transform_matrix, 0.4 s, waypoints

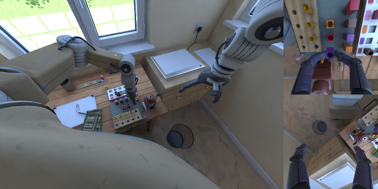R 390 -124 298, 0 0 -100, 0 100 0, 126, tips 0 -74 146, 0 74 147. L 356 206 79, 0 0 -100, 72 69 0, 16, tips 0 15 145, 0 -17 146. Base. Camera 83 27 665, 50 20 -84, 37 -93 0
right matrix: -1.000 0.000 -0.003 0.390 0.000 1.000 -0.002 -0.124 0.003 -0.002 -1.000 0.298; gripper: 0.126; thumb: 0.000 -0.074 0.146; index: 0.000 0.074 0.147
left matrix: -0.694 0.720 0.003 0.356 0.720 0.694 -0.003 0.206 -0.004 0.000 -1.000 0.079; gripper: 0.016; thumb: 0.000 0.015 0.145; index: 0.000 -0.017 0.146
base: 0.000 0.000 0.000

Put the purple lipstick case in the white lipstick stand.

right matrix: -1.000 0.000 -0.001 0.390 0.000 1.000 -0.001 -0.124 0.001 -0.001 -1.000 0.298
left matrix: -0.693 0.721 -0.002 0.378 0.721 0.693 -0.002 0.231 0.000 -0.003 -1.000 0.102; gripper: 0.001; thumb: 0.000 0.003 0.140; index: 0.000 0.001 0.138
